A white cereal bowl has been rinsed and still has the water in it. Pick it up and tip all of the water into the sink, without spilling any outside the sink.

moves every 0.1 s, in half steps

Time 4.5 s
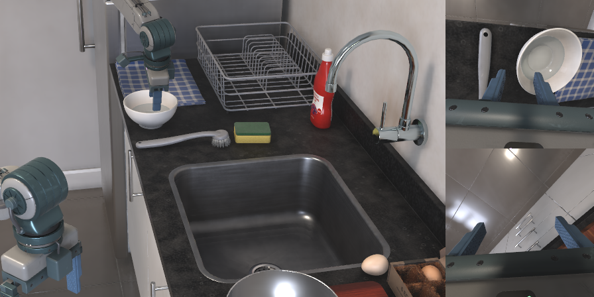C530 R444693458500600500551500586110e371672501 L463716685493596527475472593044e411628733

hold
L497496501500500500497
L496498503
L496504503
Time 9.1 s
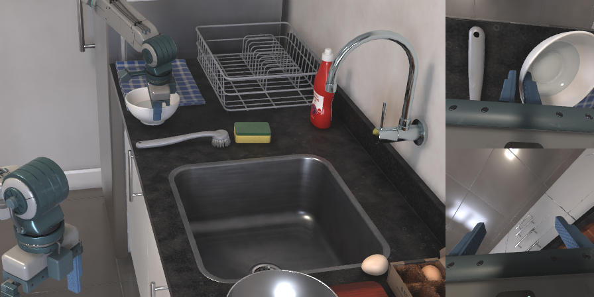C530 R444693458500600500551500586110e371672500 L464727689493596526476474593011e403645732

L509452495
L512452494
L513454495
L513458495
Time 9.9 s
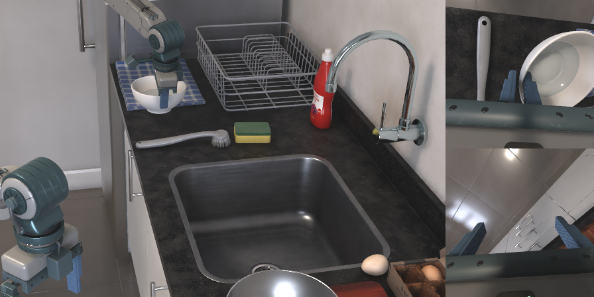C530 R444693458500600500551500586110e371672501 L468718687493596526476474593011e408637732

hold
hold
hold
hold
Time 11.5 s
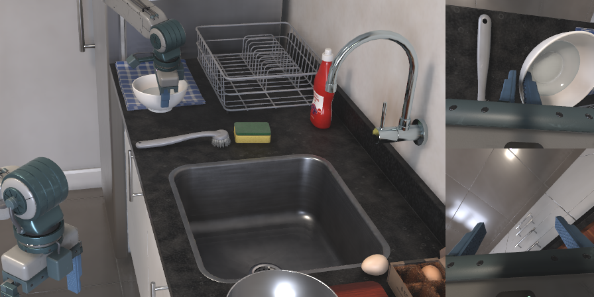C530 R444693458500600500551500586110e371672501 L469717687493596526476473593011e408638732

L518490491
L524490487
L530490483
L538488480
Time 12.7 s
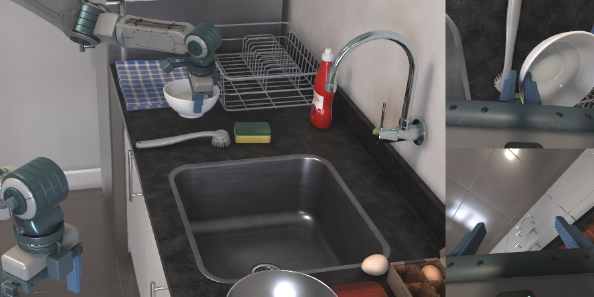C530 R444693458500600500551500586110e371672501 L492715676493596526476473593011e415670707

L578490457
L579490455
L580492452
L580492447
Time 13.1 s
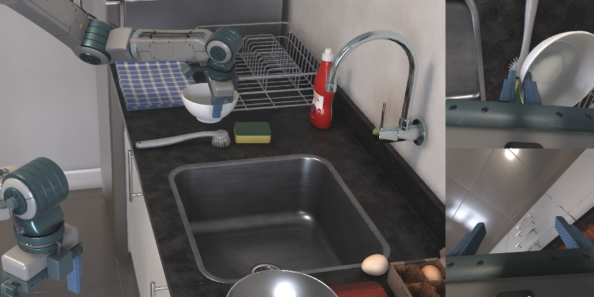C530 R444693458500600500551500586110e371672501 L505715670493596526476473593011e424676691

L579494440
L575494434
L568496426
L563496419
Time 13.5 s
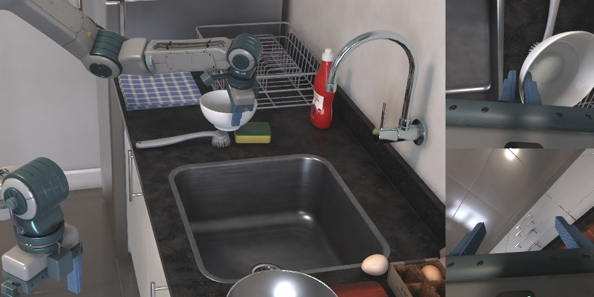C530 R444693458500600500551500586110e371672501 L515715661493596526476473593011e433677673

L555498411
L549500406
L540502402
L532504400
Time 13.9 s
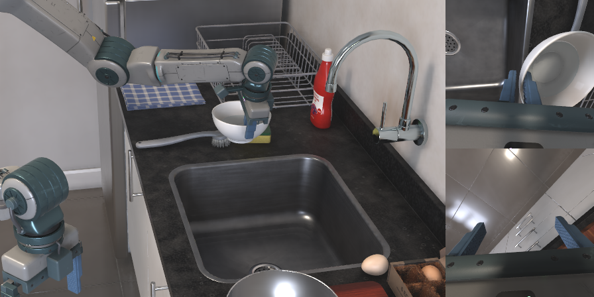C530 R444693458500600500551500586110e371672501 L524717646493596526476473593011e440675657

L521504399
L514506400
L506506403504500500500
L501506405
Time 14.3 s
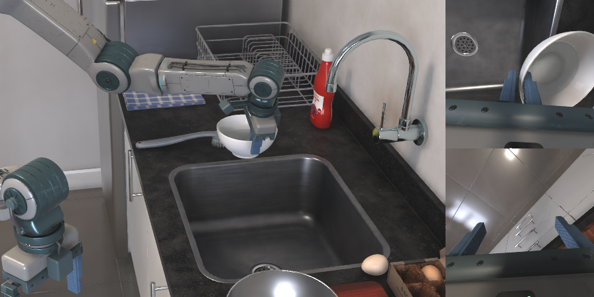C530 R444693458500600500551500586110e371672501 L527719631493596527476472593011e443672643

L495504407
L492502410
L490502413500500500500
L490502418
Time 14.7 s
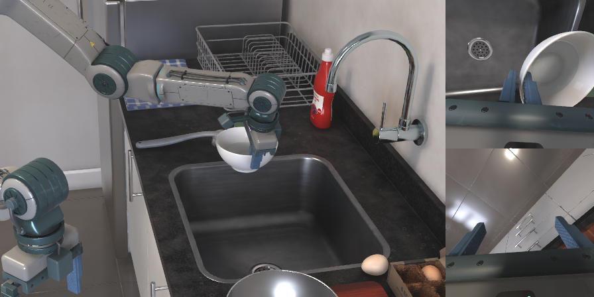C530 R444693458500600500551500586110e371672501 L526721617493596527476472593011e444670633

L490500422498500499500
L489500426498500499500
L489498430496500498500
L490498433
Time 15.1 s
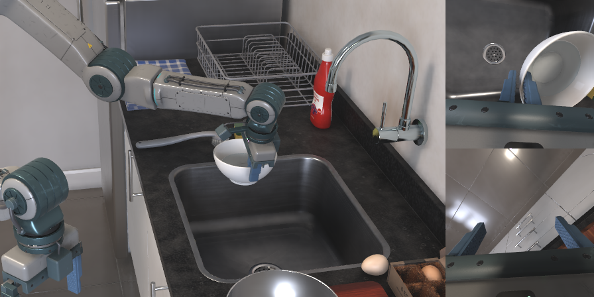C530 R444693458500600500551500586110e371672501 L526722606493597525476475594011e444669625

L492496438496500498500
L490496442
L491494449496500498500
L492494456
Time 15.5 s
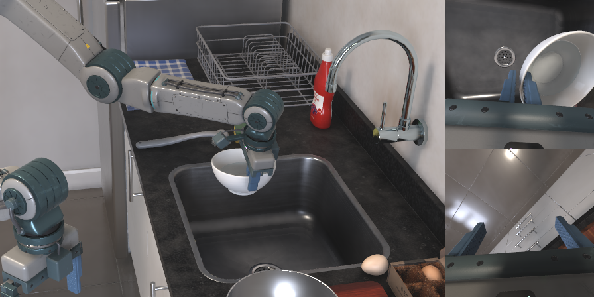C530 R444693458500600500551500586110e371672501 L525722597494597522476477594011e443667620

L492494465498500499500
L493494472
L494494480500500500500
L493494486
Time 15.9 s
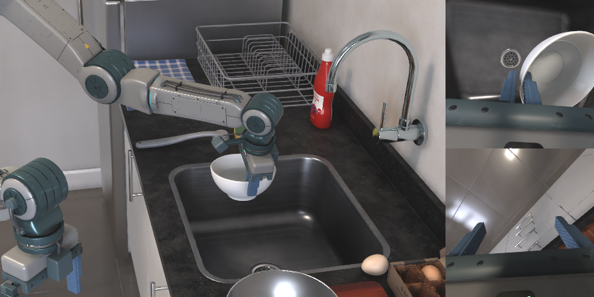C530 R444693458500600500551500586110e371672501 L524723593494598521476479595011e443666617

hold
hold
hold
hold
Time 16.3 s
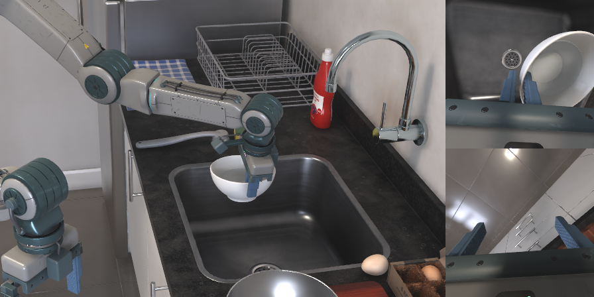C530 R444693458500600500551500586110e371672501 L524723592495598520476479595011e443666617

L496492498500500500500
L497494496
L500494491498500499500
L500496487496500498500
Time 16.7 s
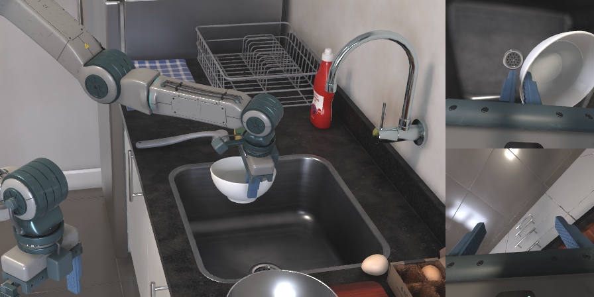C530 R444693458500600500551500586110e371672501 L525723591495598519476480595011e443666617

L502496481493500497500
L504498478488500497500
L508498473486500496500
L511498472485500495500
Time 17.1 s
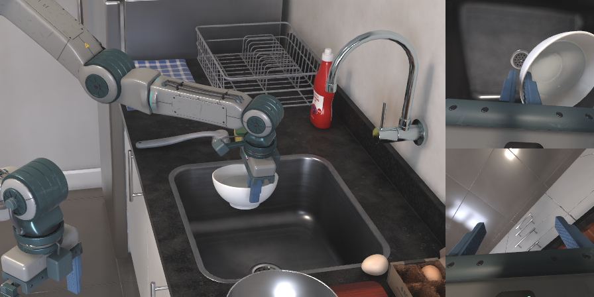C530 R444693458500600500551500586110e371672501 L526724588496599513475487596011e444666617

L512498470483500494500
L510498469483500494500
L510496469480500495500
L509494471480500495500
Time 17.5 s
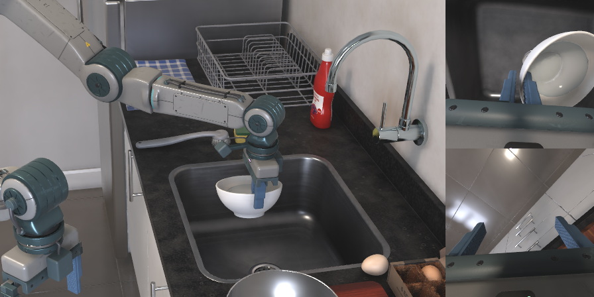C530 R444693458500600500551500586110e371672501 L528725583499600503475497597011e444665617

L509492476480500495500
L506490478481500493500
L503488484481500493500
L502486487483500494500
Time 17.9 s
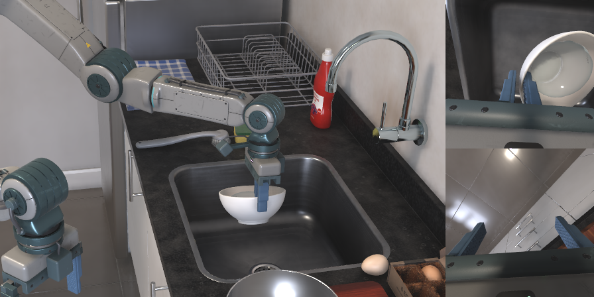C530 R444693458500600500551500586110e371672501 L530724579503599490475511596011e444666619

L502486492485500495500
L501488494486500496500
L500488496486500496500
L500488496486500496500
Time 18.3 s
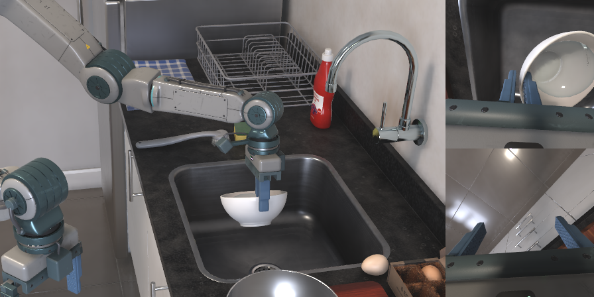C530 R444693458500600500551500586110e371672501 L531724578505598481476520595011e443668622

L499488497486500496500
L498486499486500496500
L498486499488500497500
L498486499488500497500
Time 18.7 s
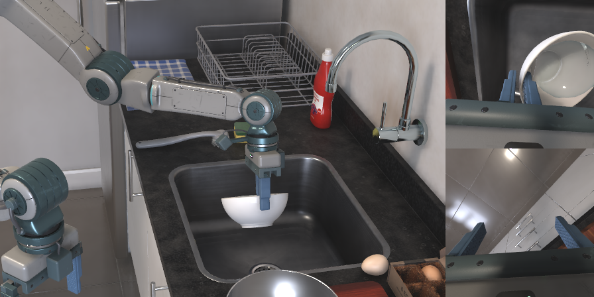C530 R444693458500600500551500586110e371672501 L531723577507596473476528593011e442671625

L498486499488500497500
L497488501486500496500
L497486501486500496500
L496484503486500496500
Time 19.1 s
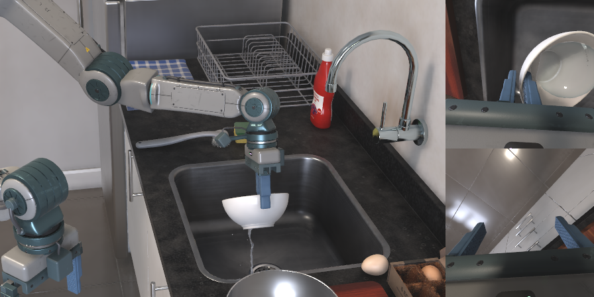C530 R444693458500600500551500586110e371672501 L531722577509594466477535591011e441672628

L496482503486500496500
L496482503486500496500
L496482503486500496500
L496482503488500497500
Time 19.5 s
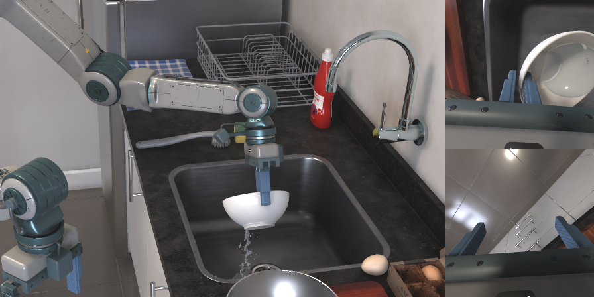C530 R444693458500600500551500586110e371672501 L532720577511590458478543588011e440674631

L496482503488500497500
L496480505486500496500
L496478505486500496500
L494478504486500496500
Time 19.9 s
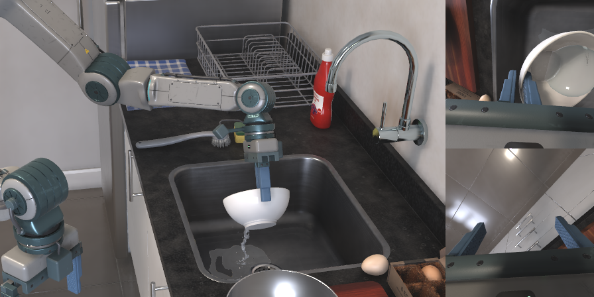C530 R444693458500600500551500586110e371672501 L532718577512587452478550584011e439676635

L493478506486500496500
L495480506486500496500
L495480506486500496500
L496478505486500496500
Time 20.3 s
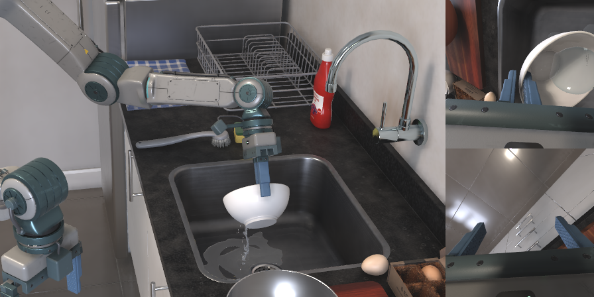C530 R444693458500600500551500586110e371672501 L531716578514583446479556580011e438678639

L495480506486500498500
L494480508486500496500
L496478509486500496500
L494480508486500496500
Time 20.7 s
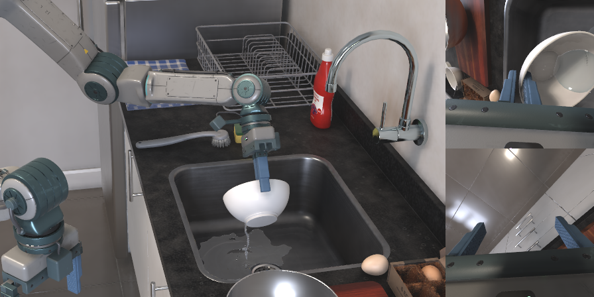C530 R444693458500600500551500586110e371672501 L531714579516578439480562576011e437679642

L494480508486500496500
L493482510485500495500
L493480510485500495500
L493482510486500496500
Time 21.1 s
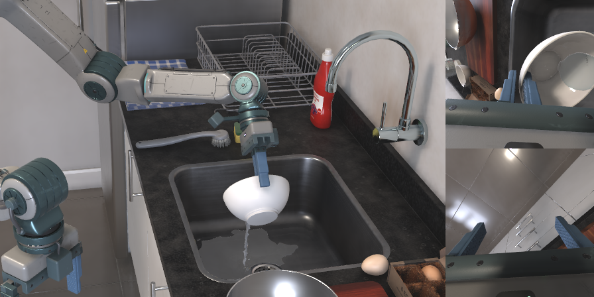C530 R444693458500600500551500586110e371672501 L531712581517573433482569570011e436680647

L495486506490500498500
L496488505
hold
L496494500498500499500
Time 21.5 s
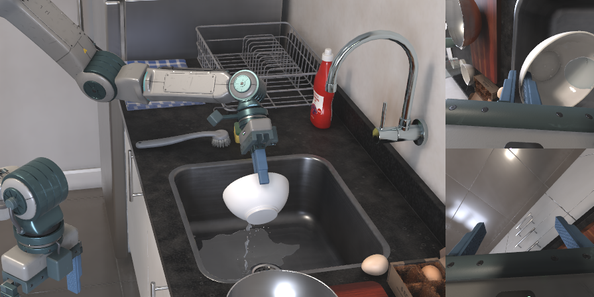C530 R444693458500600500551500586110e371672501 L531711581518570431482571568011e435681649

hold
hold
hold
hold
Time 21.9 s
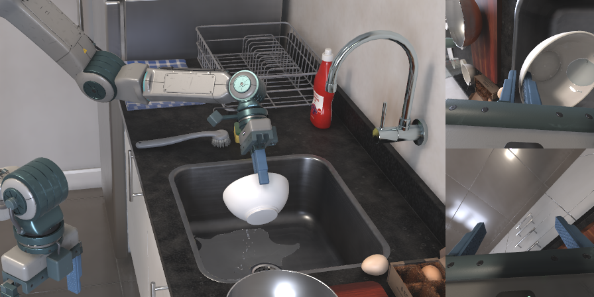C530 R444693458500600500551500586110e371672501 L531711581518570431482572568011e435681649

hold
L496490505494500499500
L494486508486500496500
L494480513480500495500
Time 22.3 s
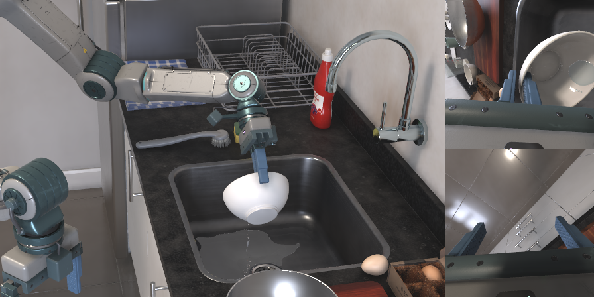C530 R444693458500600500551500586110e371672501 L530710582518567428483574565011e435681650

L492476516477500493500
L491470520475500493500
L491466524471500491500
L490464526470500493500
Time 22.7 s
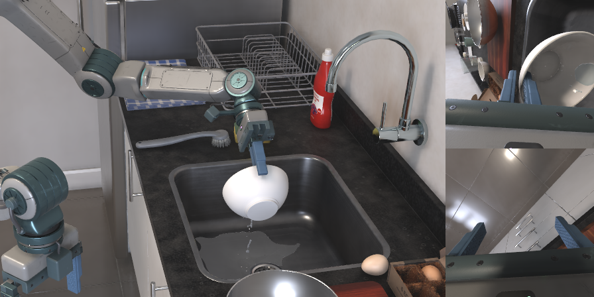C530 R444693458500600500551500586110e371672501 L530707585521556420486583554011e432683656

L491464529469500492500
L489464532467500491500
L488464534465500490500
L487468536463500489500
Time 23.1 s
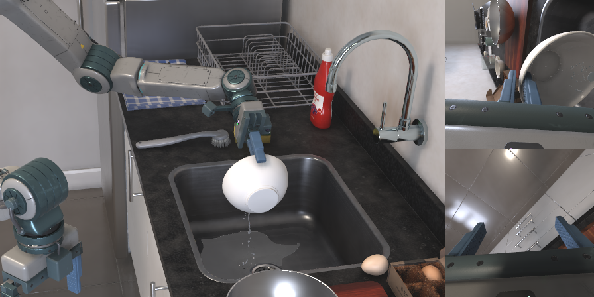C530 R444693458500600500551500586110e371672501 L529702589522540411490592539011e429683664

L487470536461500488500
L487474538461500488500
L487476538460500490500
L487480538464500492500
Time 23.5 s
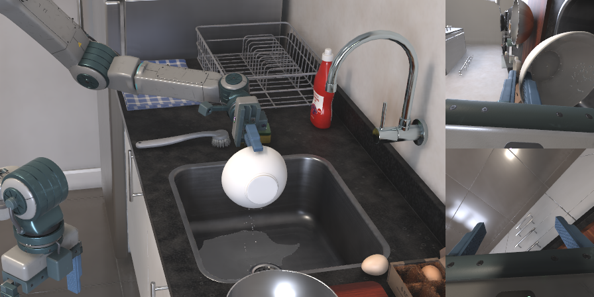C530 R444693458500600500551500586110e371672501 L527699595524520405495598519011e426684671

L487484536467500491500
L487486532469500492500
L487488527471500491500
L488490525475500492500
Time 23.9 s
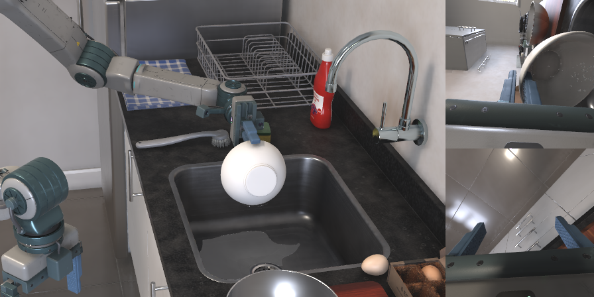C530 R444693458500600500551500586110e371672501 L526697600524503403499600503011e424684674

L490492522478500494500
L491492518482500496500
L492494512486500496500
hold
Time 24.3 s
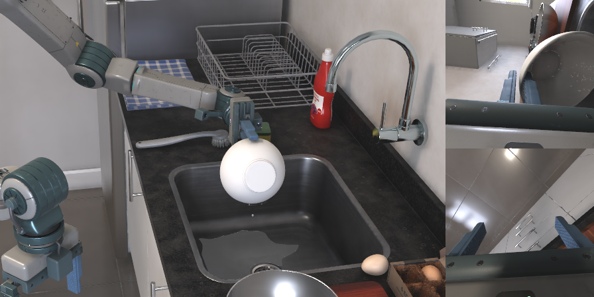C530 R444693458500600500551500586110e371672501 L525697603524494403501600494011e424685674

hold
hold
hold
hold
